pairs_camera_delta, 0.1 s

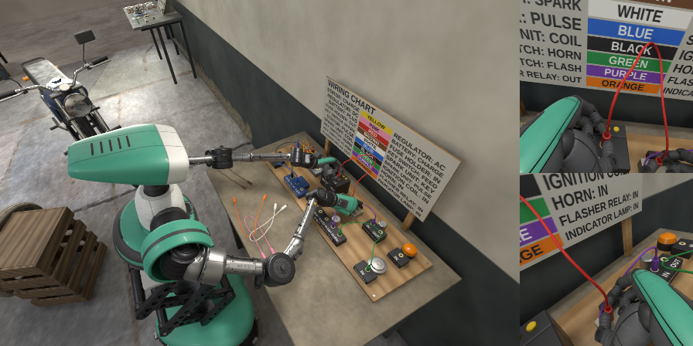R 395 116 1147, 46 3 89, 83 34 -44, 0, tips 18 35 105, 19 56 108, 7 45 63, -10 43 56, -22 42 51. L 346 22 1164, 60 78 17, -68 61 -41, 2, tips 18 -34 106, 19 -57 108, 6 -45 63, -10 -43 56, -22 -41 51. Base. Camera 984, -8 -69 -72

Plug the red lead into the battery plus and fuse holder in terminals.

R: position x=-1 y=+8 z=+5 rotation rx=-0.3 ry=-0.5 rz=+0.7 thumb thumb_x=+1 thumb_y=+17 thumb_z=-8 index index_x=+3 index_y=-17 index_z=-11 middle middle_x=+0 middle_y=+0 middle_z=+1 ring ring_x=+0 ring_y=-1 ring_z=+1 little little_x=+1 little_y=+0 little_z=+0 | L: position x=+1 y=+6 z=+6 rotation rx=+0.0 ry=-0.8 rz=+0.4 grip=-2 thumb thumb_x=-1 thumb_y=-9 thumb_z=-5 index index_x=+2 index_y=+11 index_z=-6 ring ring_x=+0 ring_y=+1 ring_z=+0 little little_x=+0 little_y=+0 little_z=+0 | base forward=+0 left=+0 turn_left=+0.0
